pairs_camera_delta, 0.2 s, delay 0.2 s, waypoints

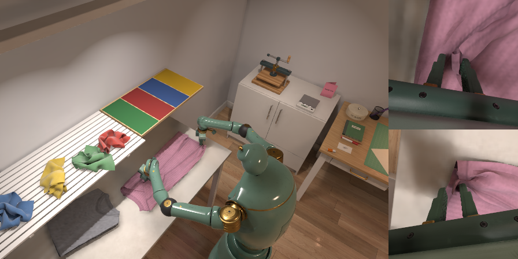R 48 95 2031, -8 71 70, 2 71 -71, 22. L -323 311 1761, -39 47 79, 80 61 3, 27. Base. Camera 2302, 8 -71 -70

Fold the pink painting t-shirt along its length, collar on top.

R: position x=+1 y=-13 z=-12 rotation rx=+0.3 ry=+0.2 rz=+0.2 grip=+14 | L: position x=+5 y=-8 z=-18 rotation rx=+0.0 ry=+0.2 rz=+0.0 grip=+15 | base forward=+0 left=+0 turn_left=+0.0
